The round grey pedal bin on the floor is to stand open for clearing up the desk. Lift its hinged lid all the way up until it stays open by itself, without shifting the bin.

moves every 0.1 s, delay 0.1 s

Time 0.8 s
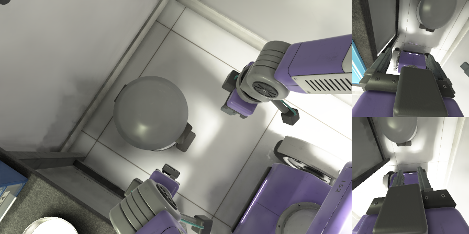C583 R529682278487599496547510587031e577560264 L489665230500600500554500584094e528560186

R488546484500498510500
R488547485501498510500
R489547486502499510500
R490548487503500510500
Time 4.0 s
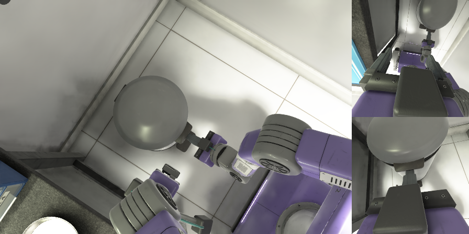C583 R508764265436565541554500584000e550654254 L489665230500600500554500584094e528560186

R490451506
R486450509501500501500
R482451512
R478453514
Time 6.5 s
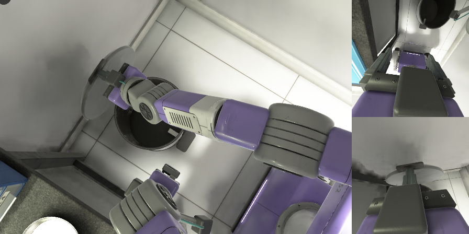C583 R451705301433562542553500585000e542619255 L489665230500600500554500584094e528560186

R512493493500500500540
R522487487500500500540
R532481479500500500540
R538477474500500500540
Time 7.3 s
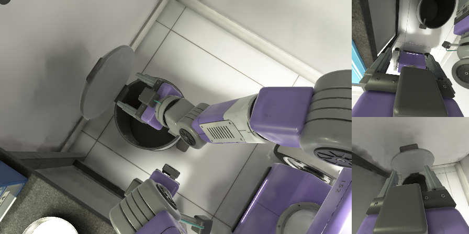C583 R473692287433561542553500585078e549591259 L489665230500600500554500584094e528560186

R505498497
hold
hold
hold
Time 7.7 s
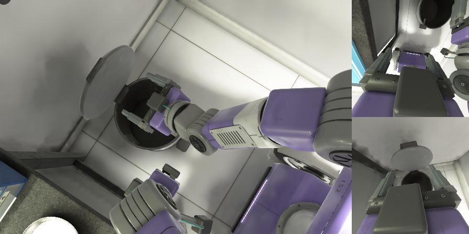C583 R476690285434562542553500585094e551587258 L489665230500600500554500584094e528560186

hold
hold
hold
hold
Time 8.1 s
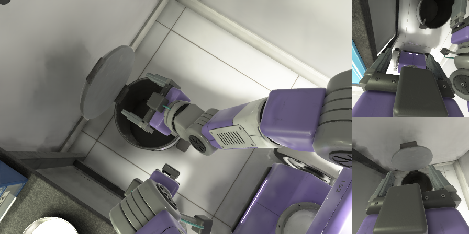C583 R476690285434562542553500585094e551587258 L489665230500600500554500584094e528560186

hold
hold
hold
hold
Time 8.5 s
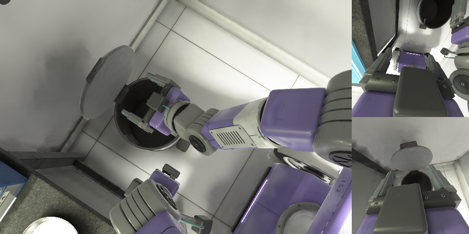C583 R476690285434562542553500585094e551587258 L489665230500600500554500584094e528560186

done
